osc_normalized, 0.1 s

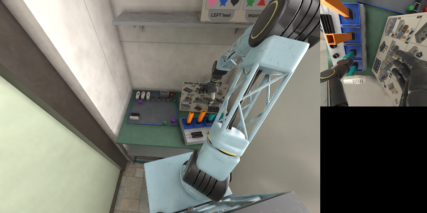R 578 -335 268, 2 0 -100, 99 -13 2, 114, tips 0 -70 176, 30 69 178, 0 68 179, -30 68 178. Base. Camera 14 186 952, 62 -14 -77, -22 -98 0

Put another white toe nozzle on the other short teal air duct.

[0.107, 0.130, 0.004, 0.012, 0.000, -0.011, -0.51, 0.000, 0.000, 0.000, 0.000, 0.000, 0.000, 0.000, 0.000, 0.000, 0.000, 0.000, 0.000, 0.000, 0.000, 0.000]
